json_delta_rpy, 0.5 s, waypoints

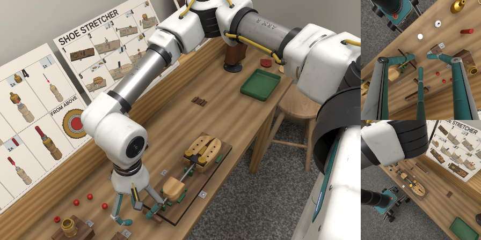R 404 -27 104, 0 -1 -100, 95 32 0, 40, tips 0 -26 200, 23 13 200, -23 13 199. Base. Camera 105 272 835, 36 -63 -69, -87 -50 0

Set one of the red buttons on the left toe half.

{"arm": {"position": {"x": 34.3, "y": -2.4, "z": -11.5}, "rotation": {"roll": 0.1, "pitch": 0.0, "yaw": 1.6}, "grip": 0.17, "thumb": {"thumb_x": 0.0, "thumb_y": 5.0, "thumb_z": 0.0}, "index": {"index_x": -4.0, "index_y": -3.0, "index_z": 0.0}, "middle": {"middle_x": 4.0, "middle_y": -2.0, "middle_z": 0.0}}, "base": {"forward": 0.0, "left": -0.3, "turn_left": 0.0}}
